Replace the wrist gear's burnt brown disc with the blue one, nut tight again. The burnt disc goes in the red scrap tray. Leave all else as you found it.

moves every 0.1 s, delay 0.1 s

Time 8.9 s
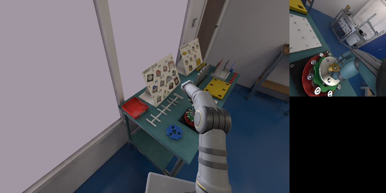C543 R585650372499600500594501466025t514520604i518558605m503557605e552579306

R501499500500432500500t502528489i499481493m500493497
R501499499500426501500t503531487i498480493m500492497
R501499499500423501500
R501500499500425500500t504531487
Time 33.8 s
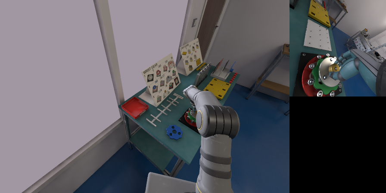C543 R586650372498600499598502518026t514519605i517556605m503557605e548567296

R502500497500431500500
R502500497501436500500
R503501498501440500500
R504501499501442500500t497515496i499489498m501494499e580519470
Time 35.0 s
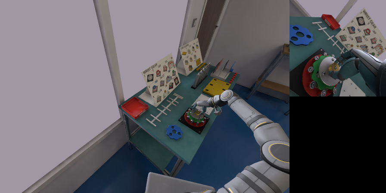C543 R586649373503600498420503560025t516521605i518559606m504558606e597594283

R502500500500475502500
hold
Rt494514496
hold
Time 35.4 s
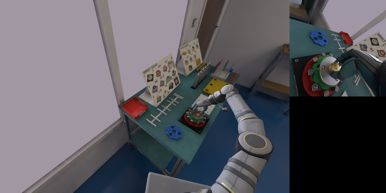C543 R586650373501600500403501523025t515522604i518560606m503559605e591602294

hold
R501500501
hold
R501500501
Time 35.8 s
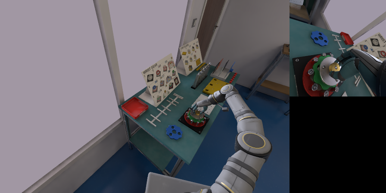C543 R586650373501600500403501522025t514521604i518559605m503559605e591602295

hold
Rt497510498i500492498m500495499
R502499501t499503500i500498500m500499500
R503498501500502500500t500499500i500501500m500501500
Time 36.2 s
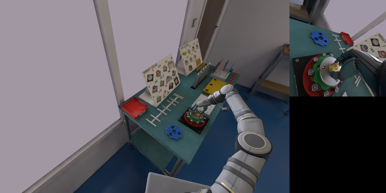C543 R586650373501600500403501523026t513521604i518559605m503559605e591602295

R502498501500504500500t500499500i499501500m500501500
R502499501500512500500t500498500i499501500m500502500
R502499500500532500500t500498500i500501500m500502500
R501499499500554500500t500496500i500503500m500503500
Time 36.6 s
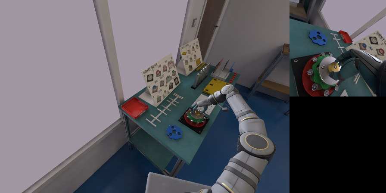C543 R586649373502600500404502530030t513519604i518562606m503561606e592601293

R501499498500570500500t500497500
R500501498500578501500
R499503497501581501500t500499500i500500499
R499504497501580501500t500499500
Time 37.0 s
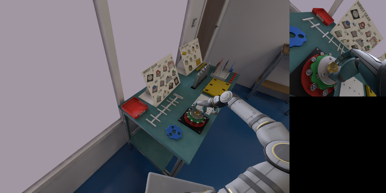C543 R586649373502600497448504586036t513516604i518565606m503564606e596587279

R501502497502573501500
R502498498503565500500
R504496499503560500500m500501500e416469524
R504495500502560499500i499500501e426484524
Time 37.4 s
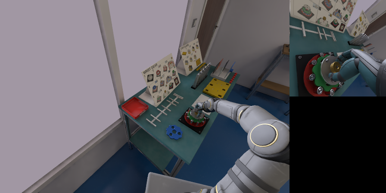C543 R586651372499600496523504597036t513515604i518564605m504563605e574565280

R503494501502561499500m500502501
R503494502501566498500
R502494502501572497500
R501495502500578497500t499499500
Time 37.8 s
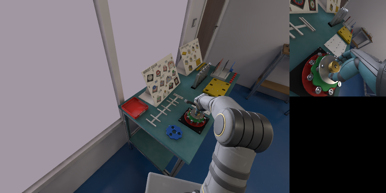C543 R586650371496600498579504561037t513515604i517564606m504565606e553561288

R500497502500581497500m500499500
R498499501500581498500
R497500501499580498500
R496500500499568499500
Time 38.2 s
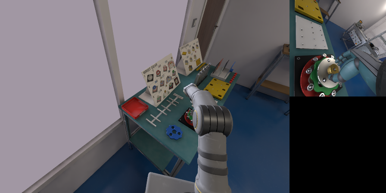C543 R586649372497600501598503479038t512513605i517564606m504564606e547572301

R496501499499545499500t501502500
R497501498499523500500t501501500
hold
hold
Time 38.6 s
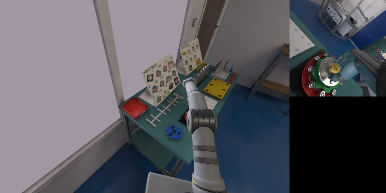C543 R585650372499600501576502435037t513515605i517564606m504564606e548588311

hold
hold
Rt500505500i500494500m500494500
R501499500
R501499500500499500500t500505500i500494500m500494500
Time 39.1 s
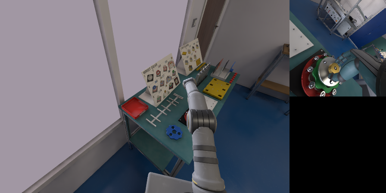C543 R585650372499600501575502434035t513515605i517563606m504563606e548589312

R501499500500498500500t500501500i500498500m500499500
R501499500500496500500t500507499i500495499m500499499
R501499500500490500500t501514496i500492497m500497498
R501499500500470500500t501517496i500490497m500496498
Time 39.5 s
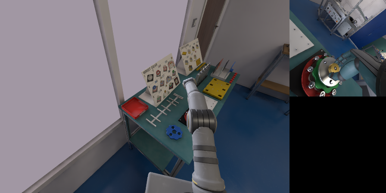C543 R585650372499600501577502436028t513518605i517558606m504558605e548588311

R501498499500448500500e492448468
R501498499500431500500t502517496i500489498m500495499
R501498499500423500500
R501499499500419500500
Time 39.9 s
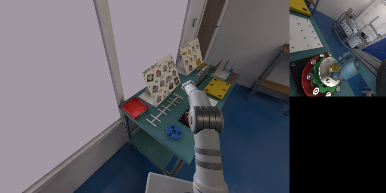C543 R585650372498600500597502475026t513518604i518557605m503557605e546576304

R500499498500419500500
R500499498500424500500
R500500498501431500500
R500501499501437500500t498518495m500497499
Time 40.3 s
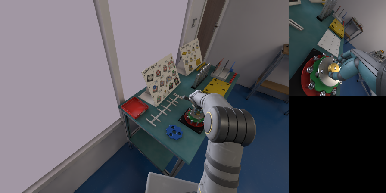C543 R586650372498600498582503558025t515519605i518557606m503556605e550562290

R501501499501441500500
R501501499501444500500t498515496i499487496
R502500500501442501500e589535470
R502499500501435502500
